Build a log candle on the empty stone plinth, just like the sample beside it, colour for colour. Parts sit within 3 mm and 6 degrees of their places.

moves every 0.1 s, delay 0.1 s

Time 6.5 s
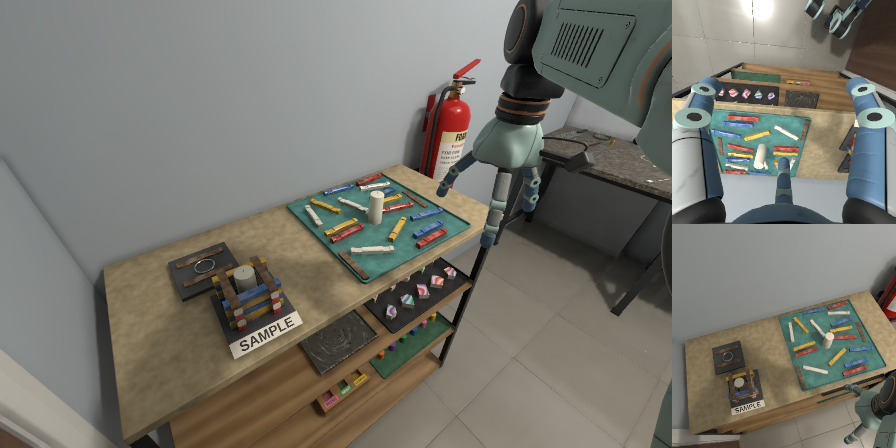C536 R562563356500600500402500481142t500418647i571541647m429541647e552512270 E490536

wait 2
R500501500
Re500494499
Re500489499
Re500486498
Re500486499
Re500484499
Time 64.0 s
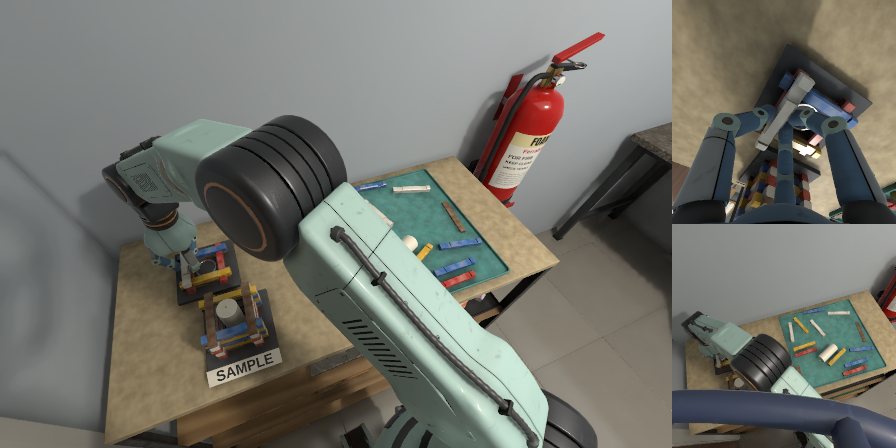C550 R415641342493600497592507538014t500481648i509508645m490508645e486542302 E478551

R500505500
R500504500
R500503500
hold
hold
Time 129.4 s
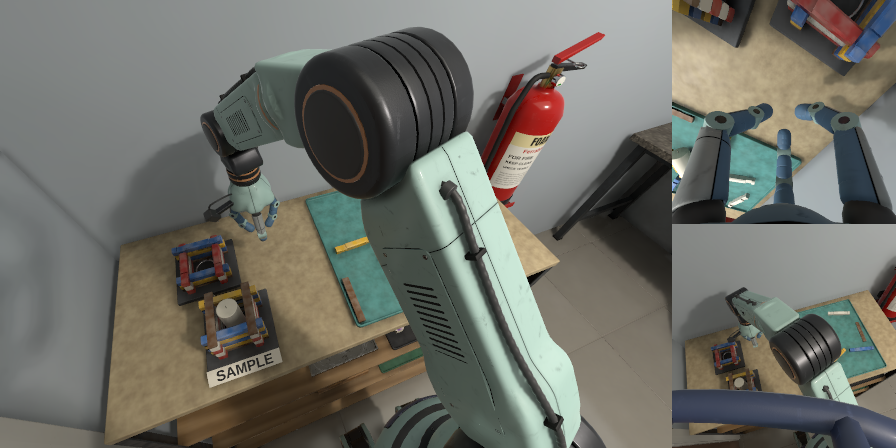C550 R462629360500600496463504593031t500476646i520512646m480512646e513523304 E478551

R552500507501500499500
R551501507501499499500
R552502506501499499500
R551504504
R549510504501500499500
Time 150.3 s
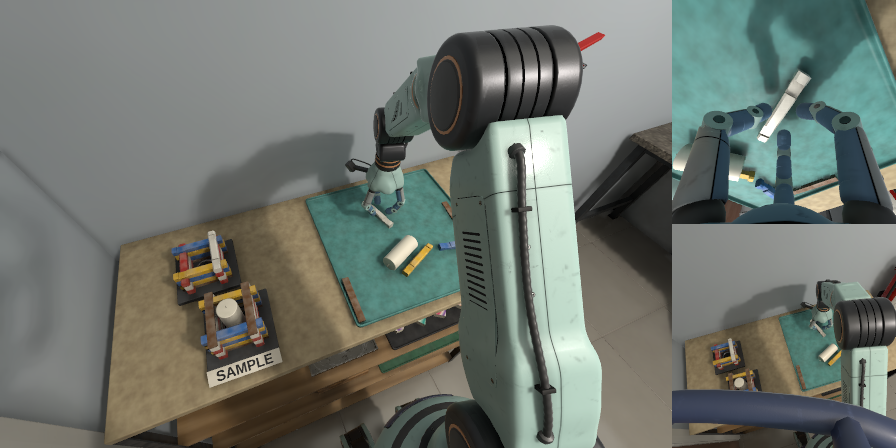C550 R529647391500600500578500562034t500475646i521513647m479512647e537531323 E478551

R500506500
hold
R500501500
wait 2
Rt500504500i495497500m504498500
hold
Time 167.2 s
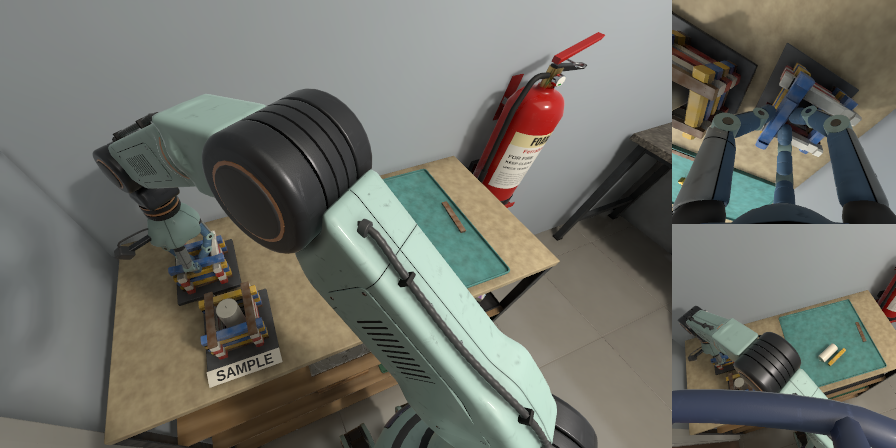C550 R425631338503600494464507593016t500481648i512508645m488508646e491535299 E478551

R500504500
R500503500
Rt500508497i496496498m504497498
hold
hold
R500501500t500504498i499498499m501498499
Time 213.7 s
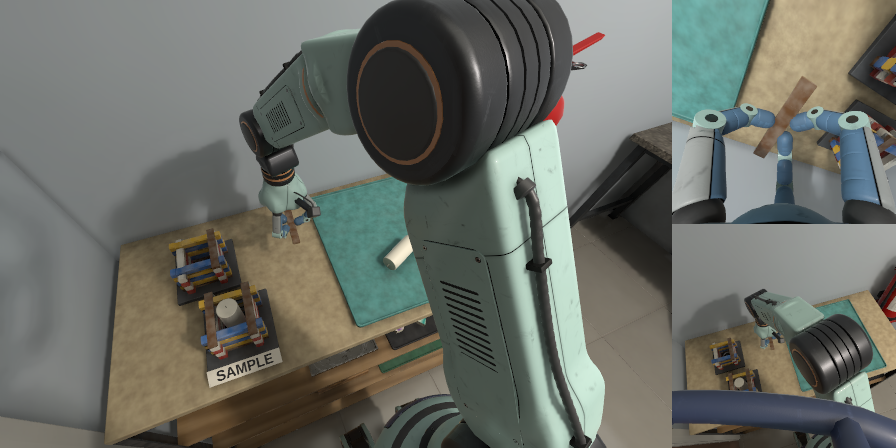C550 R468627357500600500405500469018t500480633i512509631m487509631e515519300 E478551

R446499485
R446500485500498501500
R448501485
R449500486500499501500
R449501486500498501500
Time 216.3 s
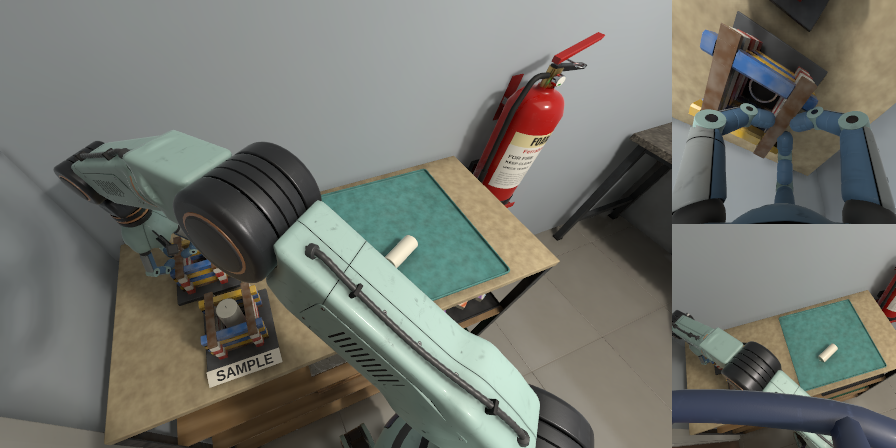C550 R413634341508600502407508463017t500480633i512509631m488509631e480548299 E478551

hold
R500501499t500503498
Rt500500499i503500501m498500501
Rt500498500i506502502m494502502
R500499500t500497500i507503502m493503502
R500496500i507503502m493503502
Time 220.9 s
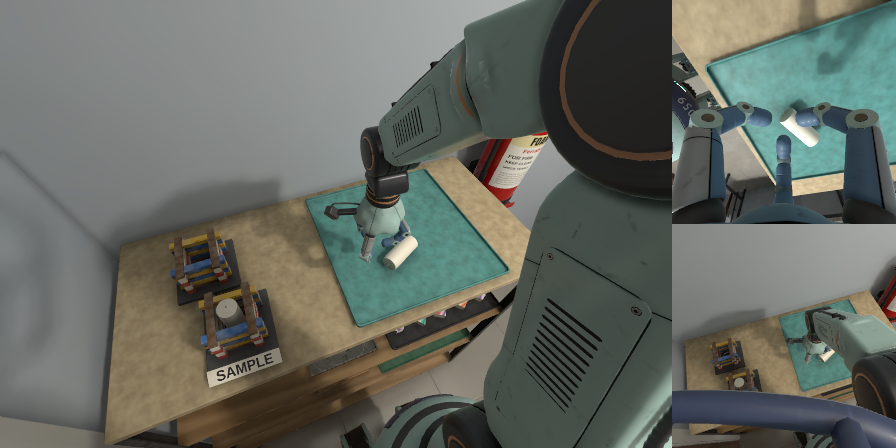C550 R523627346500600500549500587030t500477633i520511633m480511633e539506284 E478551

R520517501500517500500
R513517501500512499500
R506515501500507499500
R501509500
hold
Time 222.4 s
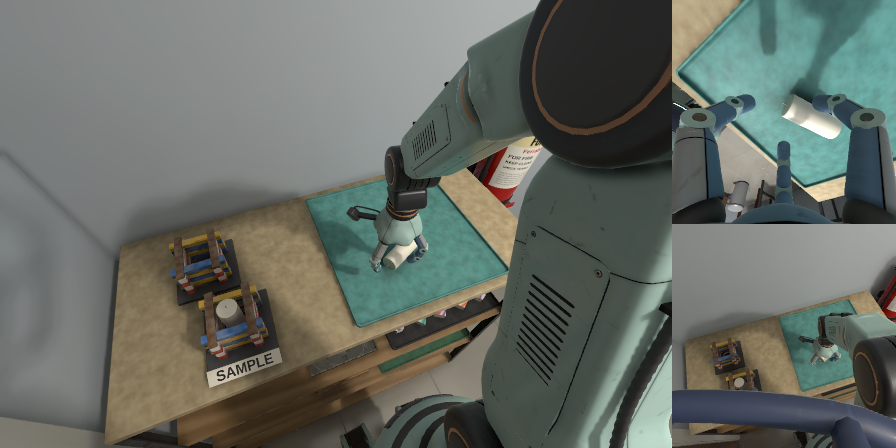C550 R530636346501600500568500574074t500455647i539522646m461522646e540508290 E478551

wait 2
R500501500
R501505500
R501510500
R501514501500501500500
R500516501
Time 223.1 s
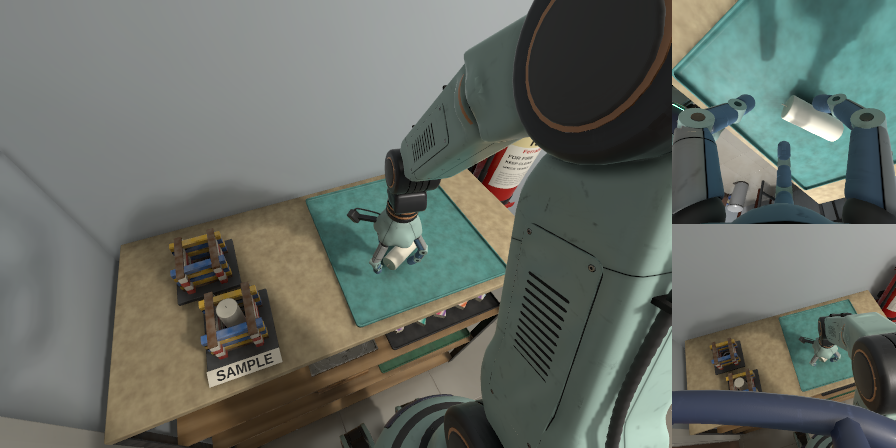C550 R531639347501600500568500573074t500455647i539522646m461523647e539509293 E478551

R500516501
R500514500
R500510499
R500506500
hold
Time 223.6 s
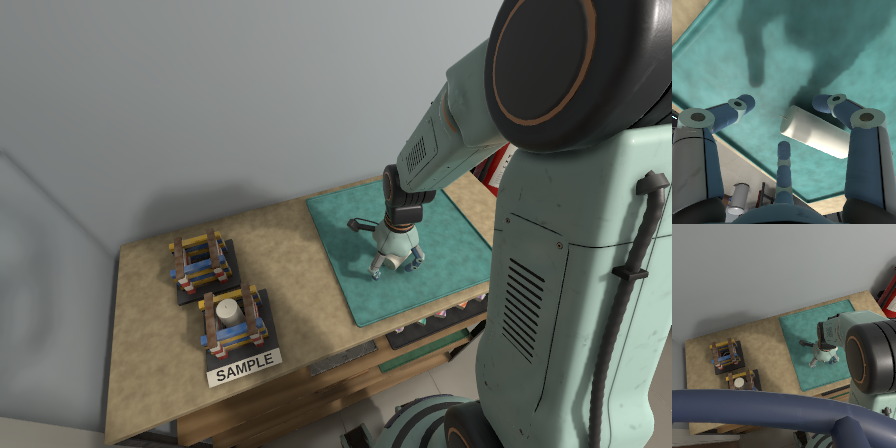C550 R531646347501600500568500573074t500455647i539522646m461523647e538512298 E478551

R500501500
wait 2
Ri498499501m503498501
Rm502499501
Ri498499501m502499501
Ri498499501m502499501
Ri498499501m502499501
Ri498499501m502499501
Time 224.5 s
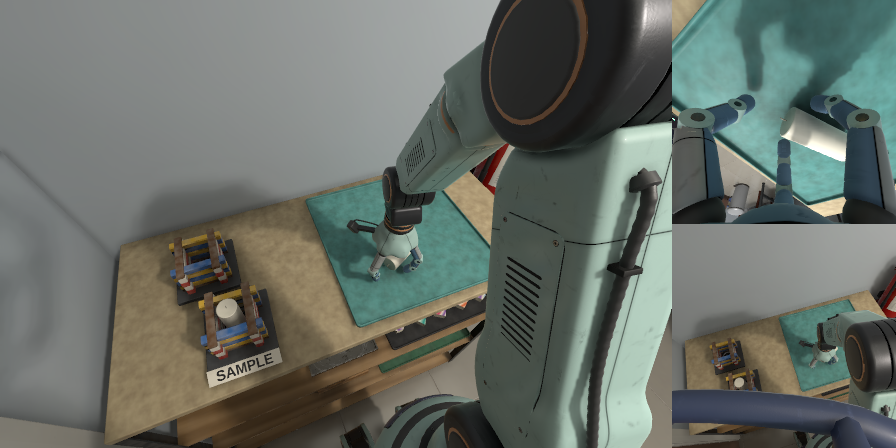C550 R531647347501600500568500573069t500455647i536521648m464521648e538512298 E478551

Ri498499501m502499501
Ri498499501m503498501
Ri498499501m503498501
Ri497498501m504498500
Ri496498500m504498500
Ri496498500m504497500
Ri496498500m504497500
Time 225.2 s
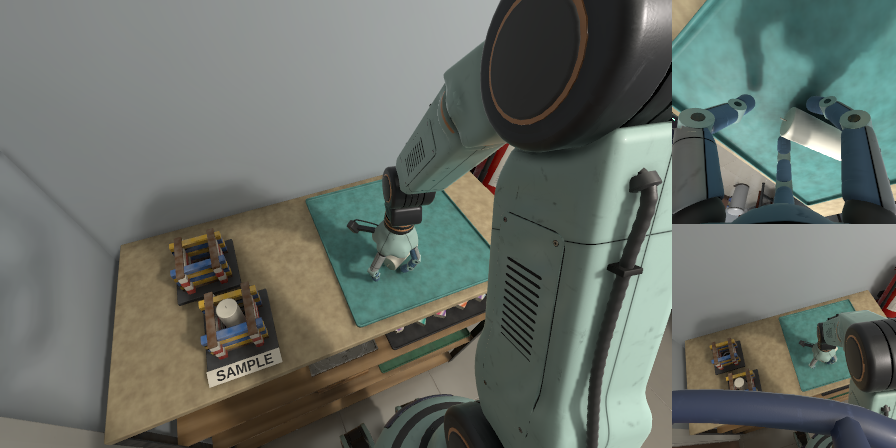C550 R531647347501600500568500573063t500455647i532518649m469518649e538512298 E478551

Ri496498500m504497500
Ri496498500m505498500
Ri496497499m505498499
Ri496497499m505498499
Ri497498500m504498499
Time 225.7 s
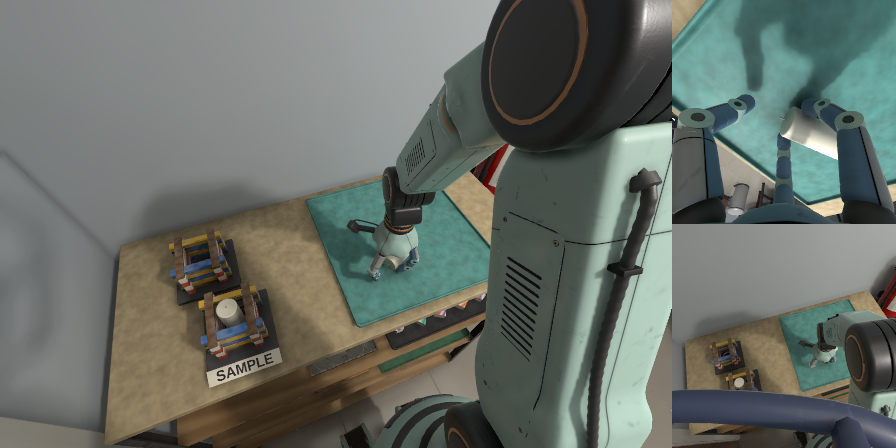C550 R531647347501600500568500573055t500455647i527515649m475515649e538512298 E478551

R500498500m504498499
R501495501
R502491502
R504488503i496500499
R506484506m503500499
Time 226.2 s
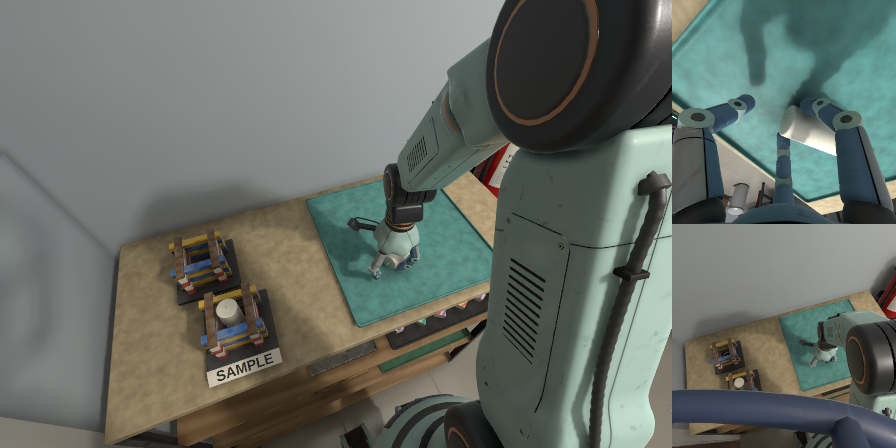C550 R532643348500600500568500573053t500455647i527514650m476513649e539511296 E478551

R507482508
R509483510
R511483512
R514484514
R515487516
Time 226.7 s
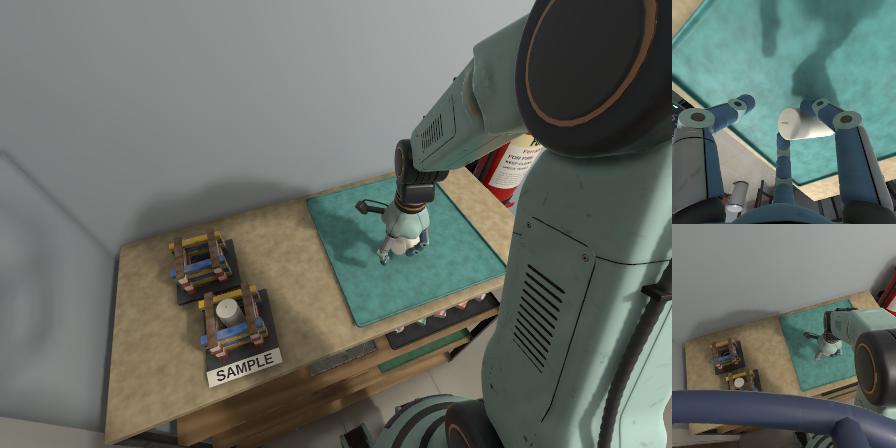C550 R536634353500600500568500573053t500455647i527515649m475513649e542509293 E478551

R516490517
R516493517
R515496516
R513499514
R510501511
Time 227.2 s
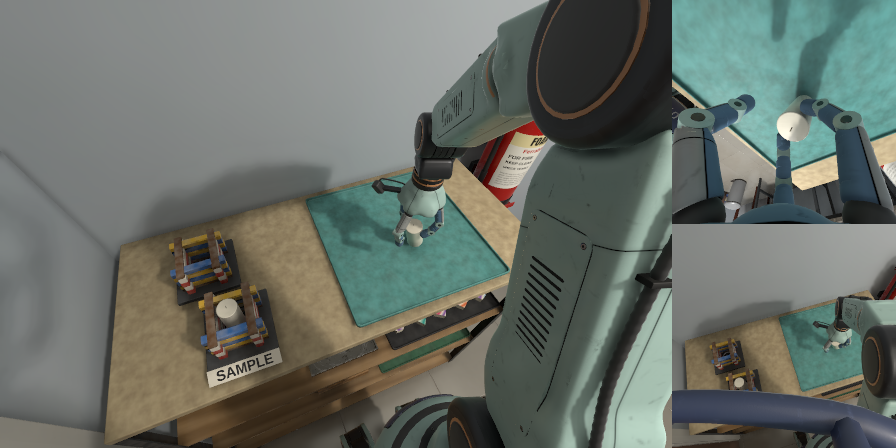C550 R545630362500600500568500573053t500455647i527514649m475513649e544511297 E478551

R508502509
R506502507
R504502504
R502501502
hold
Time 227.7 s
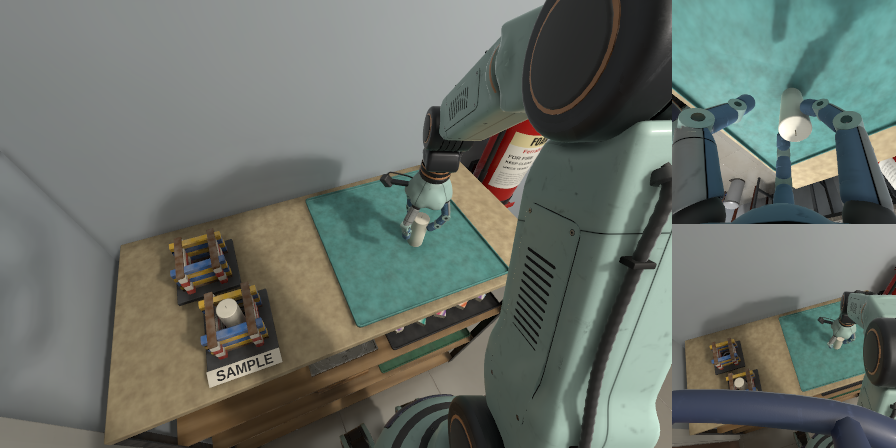C550 R548631365500600500568500573053t500455647i526514649m475514649e545512299 E478551

hold
Rt500505495i512508497m487508498
hold
Rt500506494
Rt500502501i501500498m498501498
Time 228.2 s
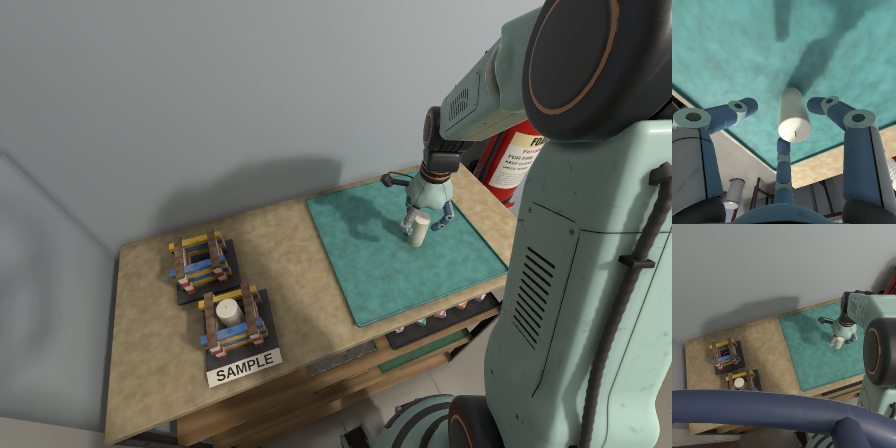C550 R548631365501600500568500573066t500460641i536521647m464520647e545512299 E478551

Rt500504501i493496497m506497497
Rt500501498i497498494m503499494
Ri499499494m501500494
Rt500499499i502501500m498501500
Rt500503499i497498500m503498500
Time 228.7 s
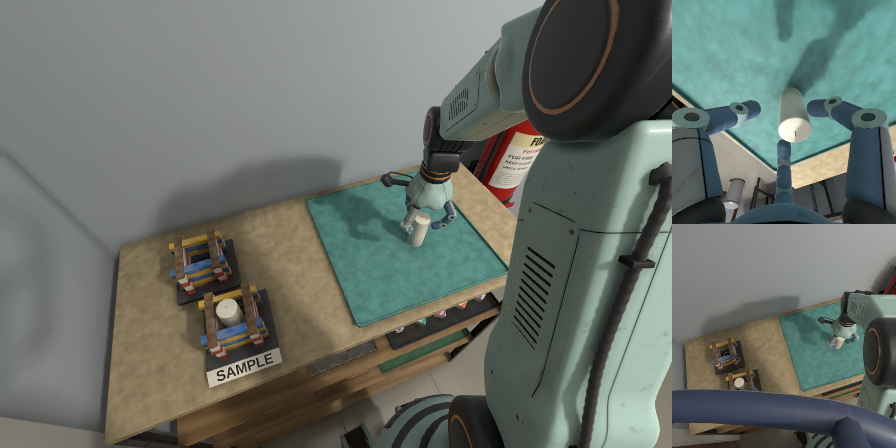C550 R548631365501600500568500573060t500462640i533519641m467519641e545512299 E478551

Rt500500501i499500499m501499499
Rt500502500i495497497m505497497
Rt500502500i496498497m504498497
R501501502t500499500i502501499m498501499
R504503504t500498499
R506505505
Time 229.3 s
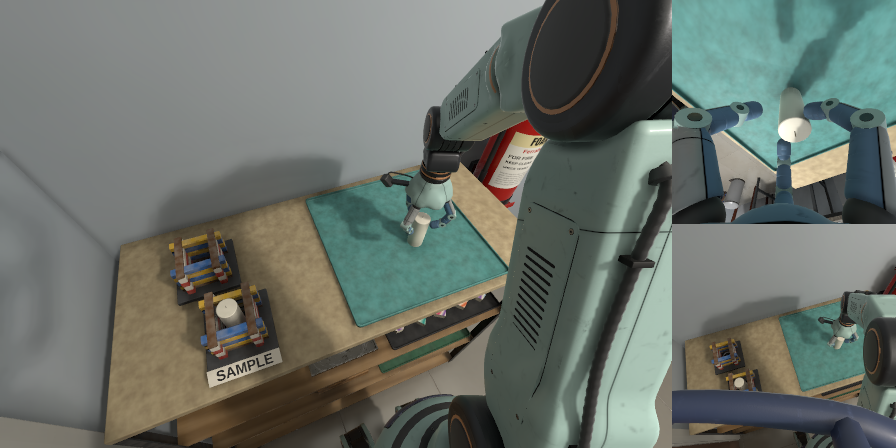C550 R549631366501600500568500573054t500464640i530517639m470517639e545513300 E478551

R506506506
R504505505
hold
hold
hold
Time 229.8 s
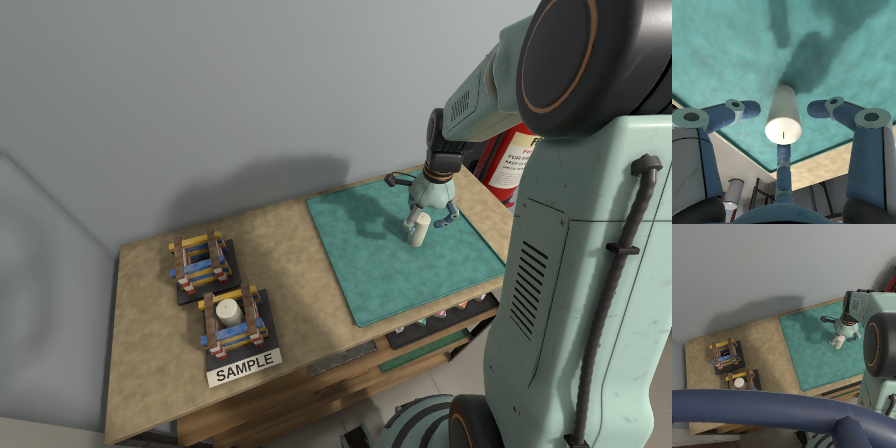C550 R551633368501600500568500573059t500463639i532519639m468518639e546514303 E478551

Rt500504497i496498494m504498494
Rt500506493
Ri496498495
Rt500502497i496498498m504498498
Ri496498499m504498499
hold
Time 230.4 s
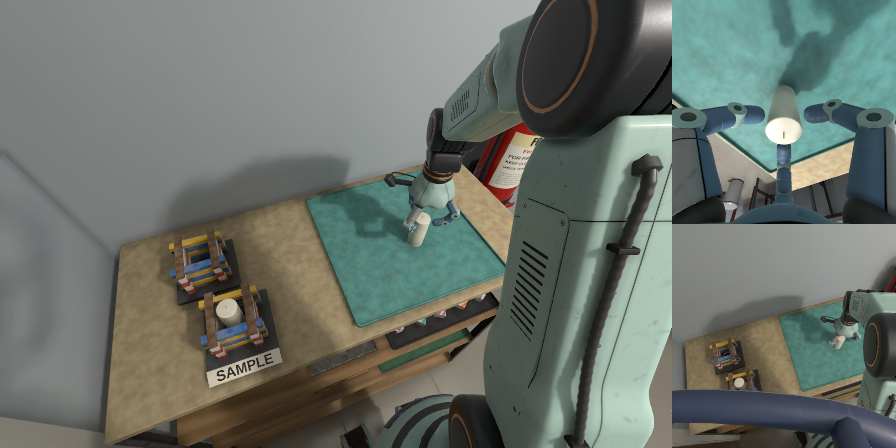C550 R551633368501600500568500573047t500468633i527516633m473516633e546514303 E478551

Rt500502500i495497500m505497500
Rt500503500m505497500
Rt500503500i496497500m505497500
Rt500502500i500499500m500500499
Rt500506499
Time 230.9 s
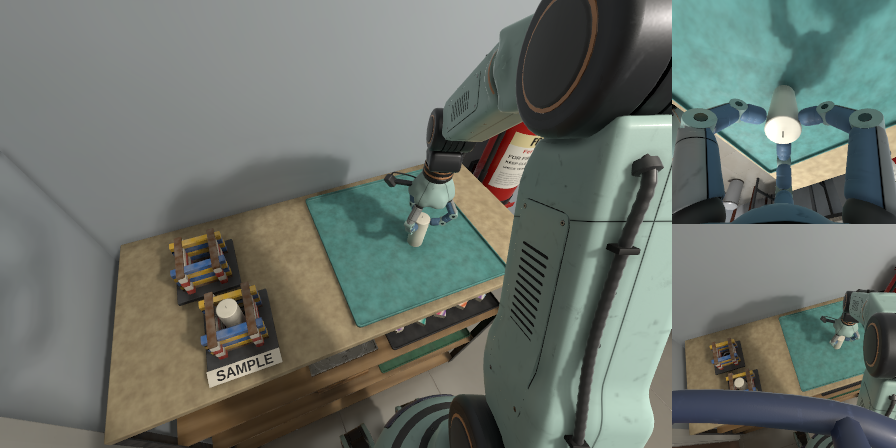C550 R551633368501600500568500573037t500471633i522512633m478512633e546514303 E478551

hold
Rt500501499i498499499m502499499
Rt500500499i494497497m505497498
Rt500502498i491495495m508495496
Rt500505498i491495495m509495496
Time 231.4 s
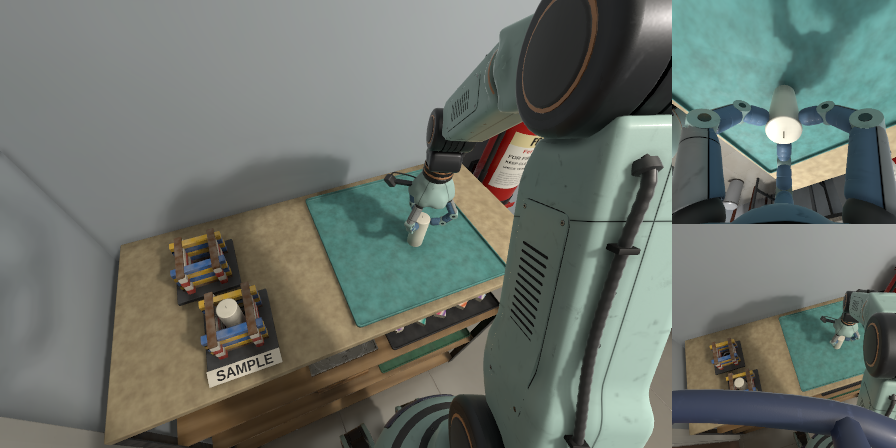C550 R551633368501600500568500573035t500473632i522512633m478512632e546514303 E478551

Ri492496496
R501497500t500503499i495498498m505498498
R501493501
R500485501t500503498
R498473500
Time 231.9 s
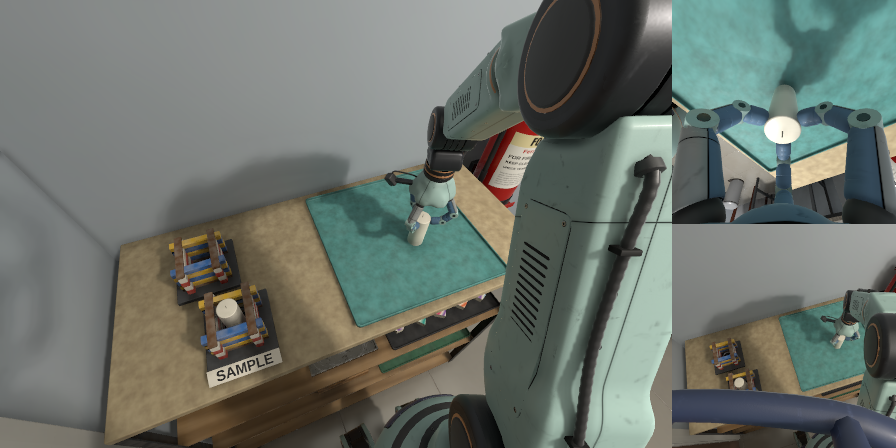C550 R551631368501600500568500573034t500473633i521512632m479512632e546513301 E478551

R493464498
R483459496t500504498i494497497m507498497
R472462495t500505498i493496496m507497496
R463470494i492496496m508497496
R455478493
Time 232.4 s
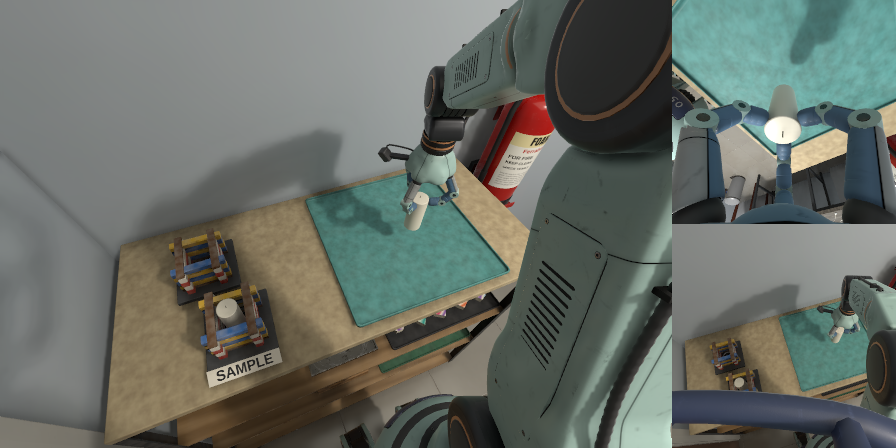C550 R542612367501600500568499573034t500474632i521512632m479512632e543507289 E478551

R452487492
R450493491
R448498491
R447500492
R446501492
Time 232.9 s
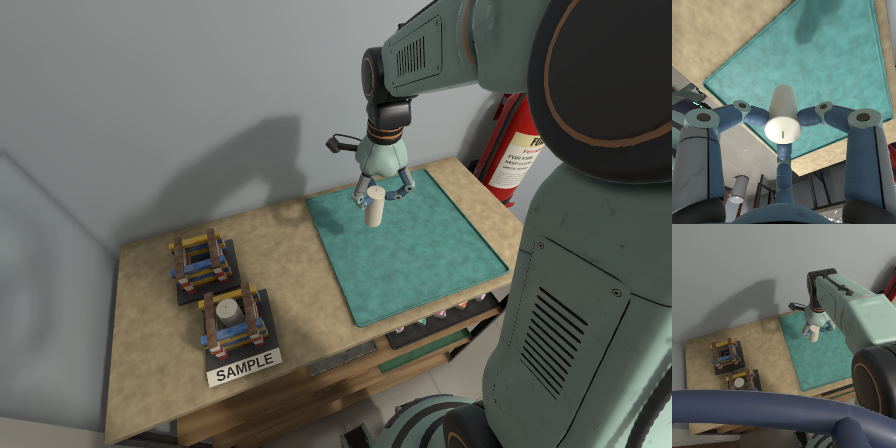C550 R512607361501600500568499573034t500474632i521512632m479512632e537507287 E478551

R446501491
R446500491
R448500490
R449501490
R449501490
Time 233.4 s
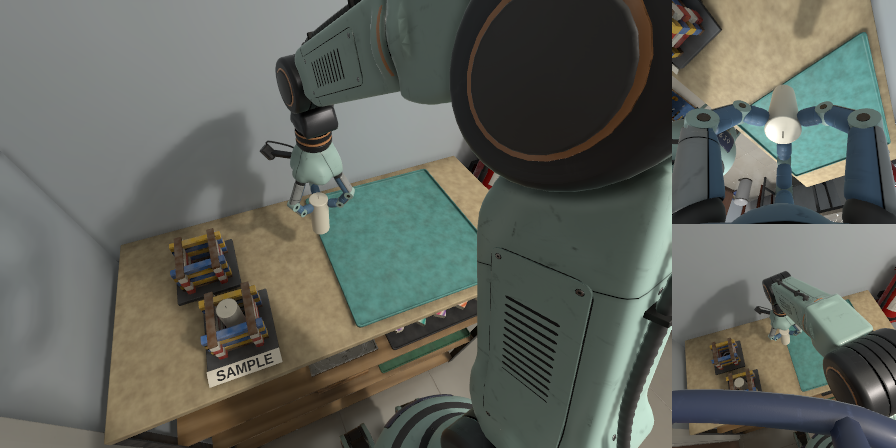C550 R483607356501600500568499573034t500474632i521512632m479512632e528510290 E478551

R448500490
R448500491
R448500492
R448499492
R449499491
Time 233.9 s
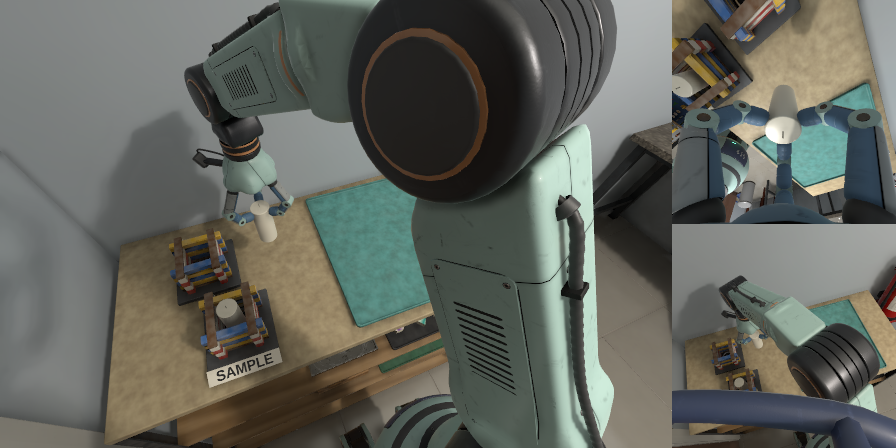C550 R457607351501600500568499573034t500474632i521512632m479512632e514517294 E478551

R449499491
R448500490
R452502490
R459504493
R469505495
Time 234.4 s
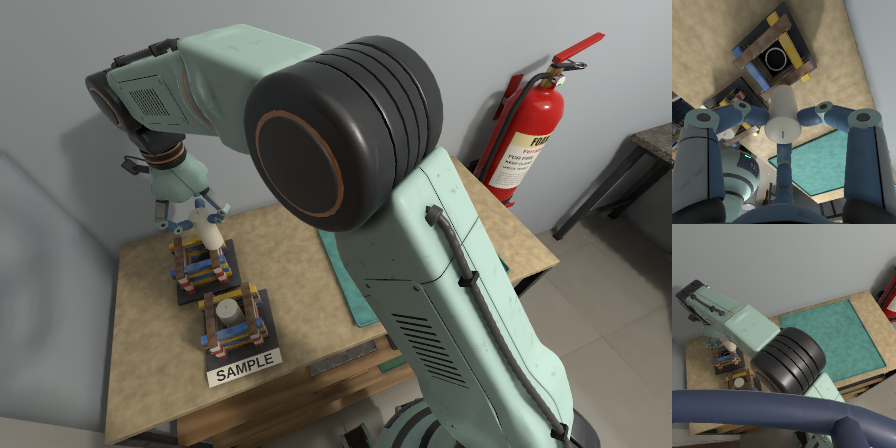C550 R430607346501600500568499573034t500474632i521512632m479512632e497528297 E478551

R482507497
R492506499
hold
R500500500
hold
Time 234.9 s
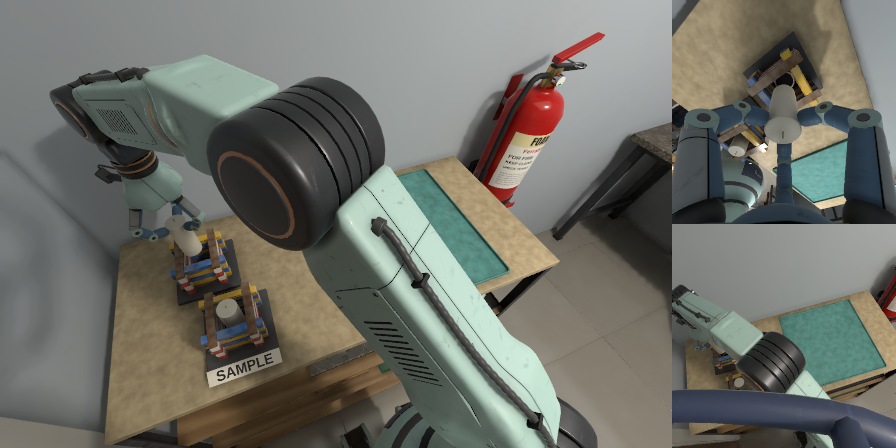C550 R422610345501600500568500573034t500474632i521512632m479512632e493532298 E478551

R500500500
R500501500500500501500
R501505501500500502500
R502511501
R502520501
R502528501
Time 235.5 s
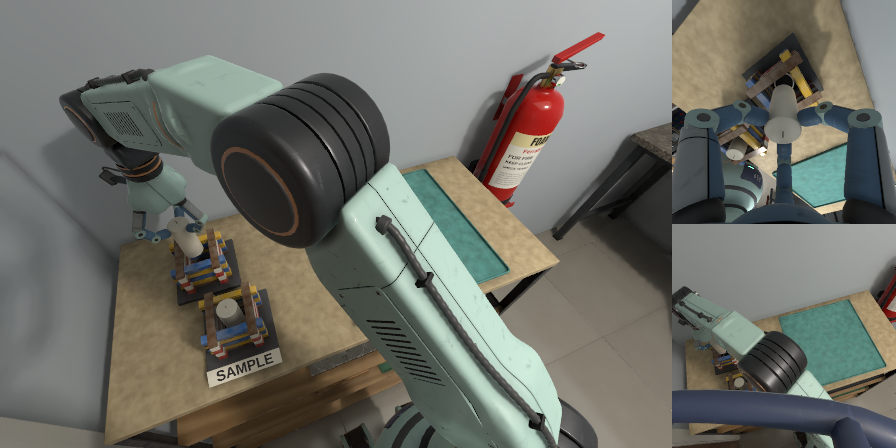C550 R423615345499600500568501573034t500474632i521512632m479512632e494532298 E478551

R501530500
R501528499
R500521499
R500514500
R500509500
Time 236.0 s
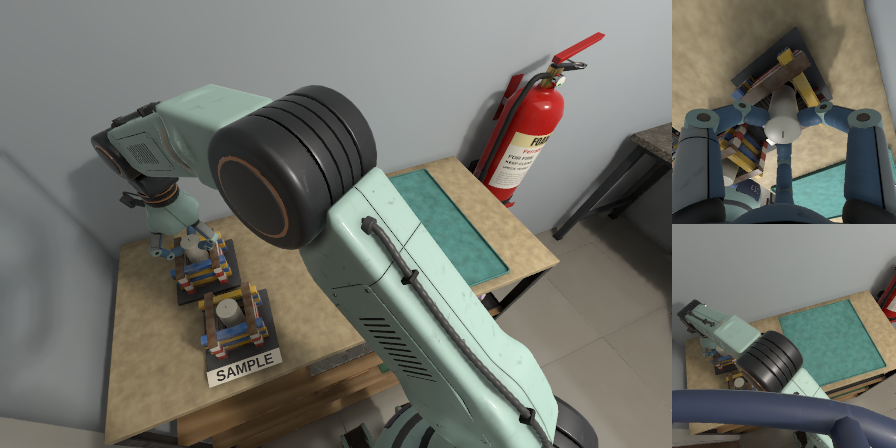C550 R423628345499600500568501573034t500474632i521512632m479512632e492535300 E478551

R500506500
R499505500
R500504500
hold
hold
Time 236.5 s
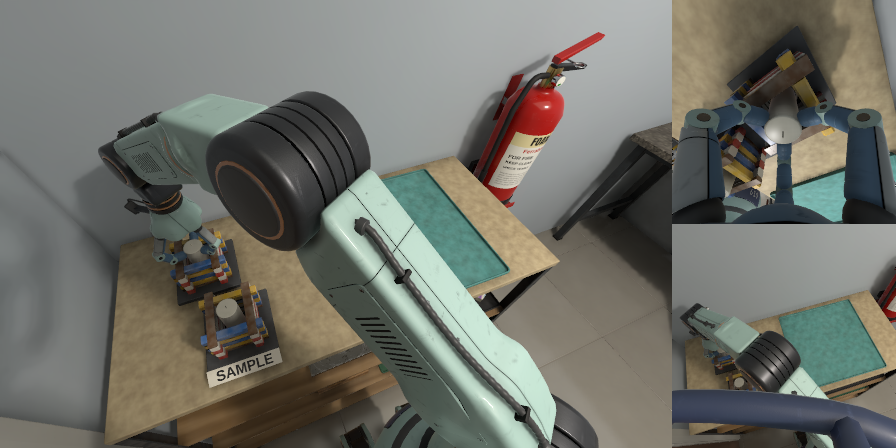C550 R423631345499600500568501573034t500474632i521512632m479512632e491536300 E478551

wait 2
Rt500502499i495498498m504498498
Rt500501500i499500500m501500500
Rt500498500i502501500m498501500
Rt500496500i503502500m497502500
Rt500494500i506503499m494503499
Rm495503500
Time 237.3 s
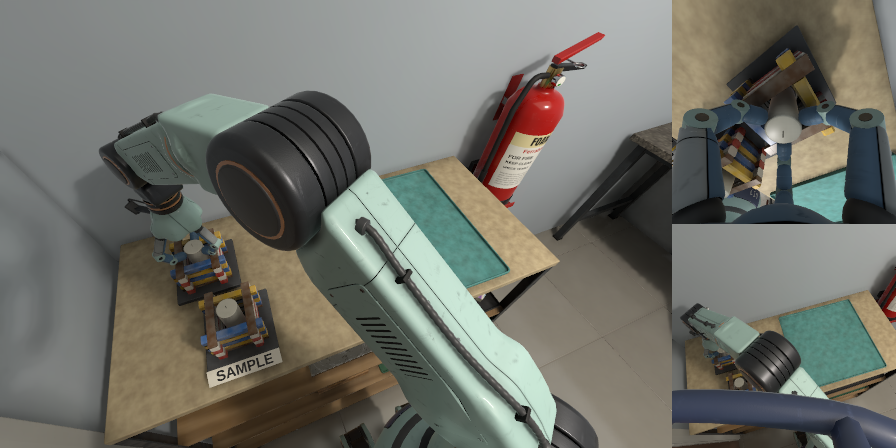C550 R423631345499600500568501573040t500471632i524514633m477514632e491536300 E478551

Rt500498500i503502500
hold
R500499500t500501500
R500498500
R500495500
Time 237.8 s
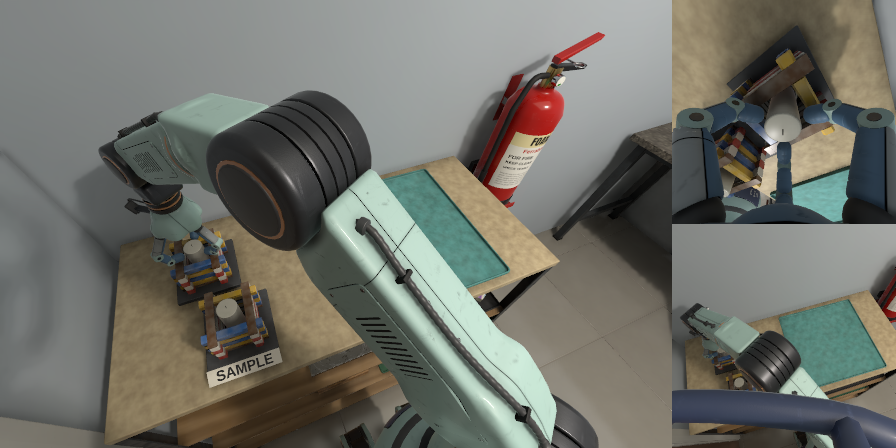C550 R423630345499600500568501573048t500468632i528516633m473516632e491536300 E478551

R499489500
R500480499
R503471497
R508464494
R516461487
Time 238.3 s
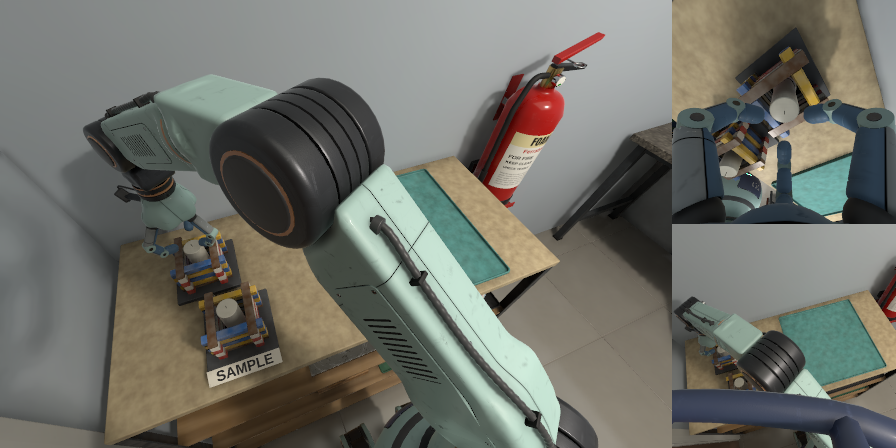C550 R426615343499600500568501573048t500468633i528516633m473516632e495530297 E478551

R525464481
R532470478
R534478477
R529487480
R520493485
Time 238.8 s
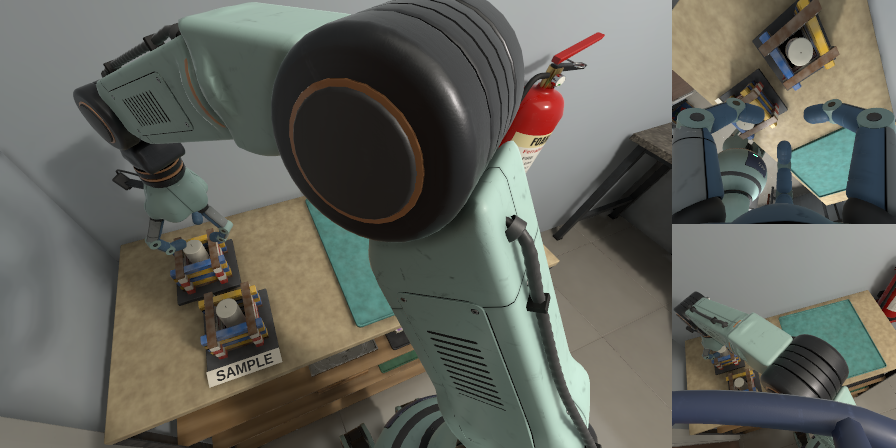C550 R440603333498600500568501573048t500468633i528516633m473516632e511515287 E478551

R512497490
R507499494
hold
hold
hold
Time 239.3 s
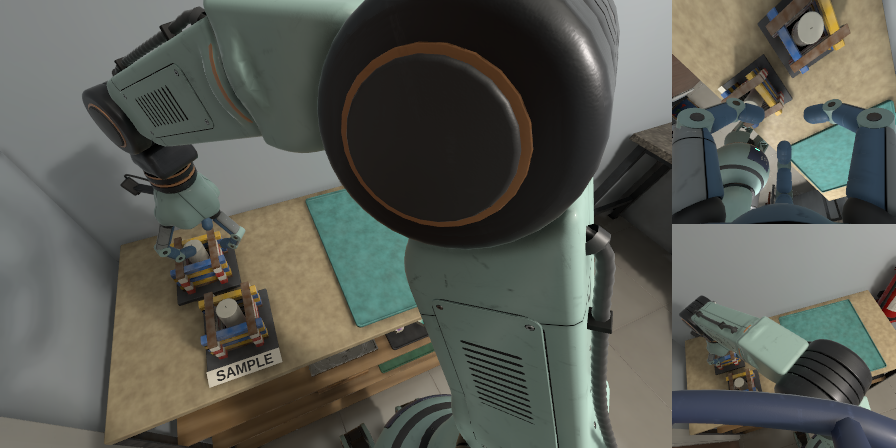C550 R444602330499600500568501573048t500468633i528516633m473516632e514512285 E478551

hold
hold
hold
hold
hold
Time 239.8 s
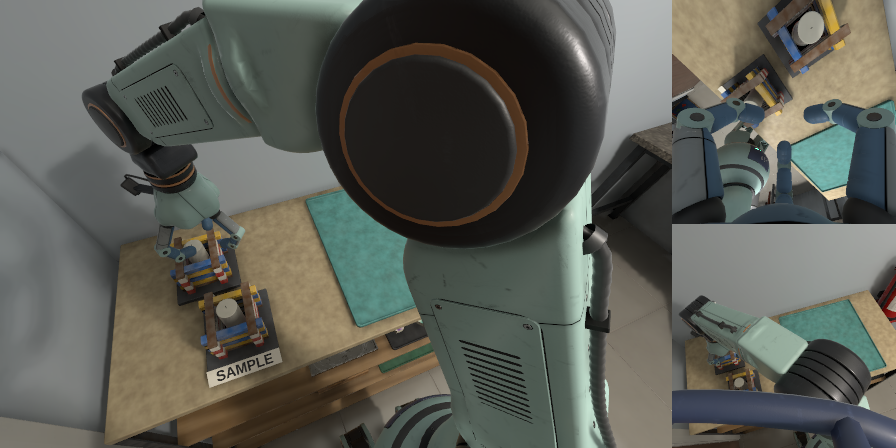C550 R444602330499600500568501573048t500468633i528516633m473516632e514513285 E478551

hold
hold
hold
hold
hold
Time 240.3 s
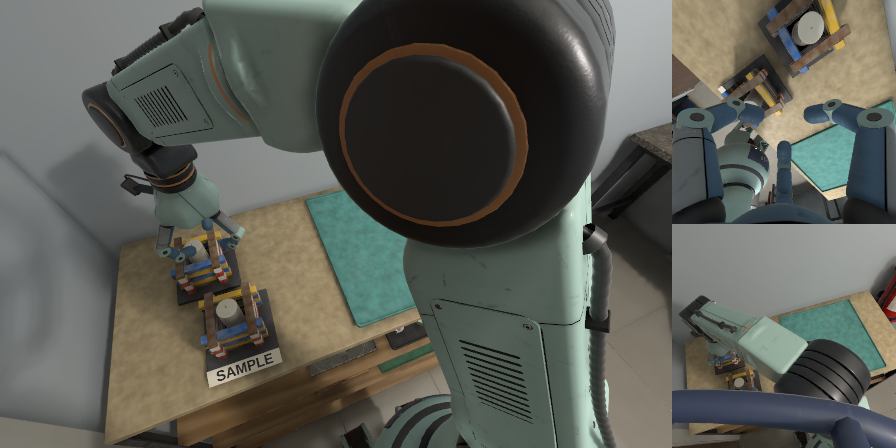C550 R444602330499600500568501573048t500468633i528516633m473516632e514513285 E478551

done
